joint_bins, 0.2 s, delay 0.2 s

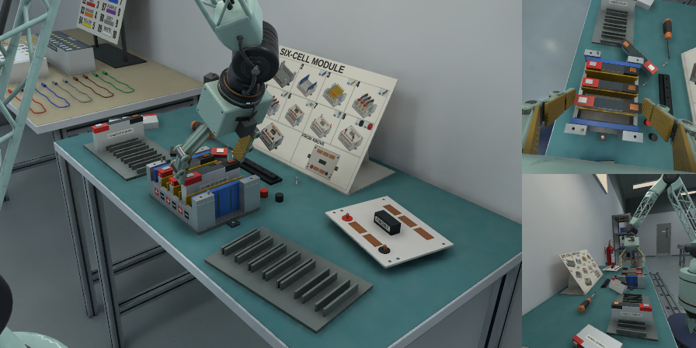R joints 83 21 125 48 41 -125, 266 -566 116, 50 1 -87, 4 -100 1, 147. Torso joints 10. Camera -680 3 668, 71 -53 -46, -60 -80 0

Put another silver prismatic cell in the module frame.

128 129 129 130 127 126 189 128
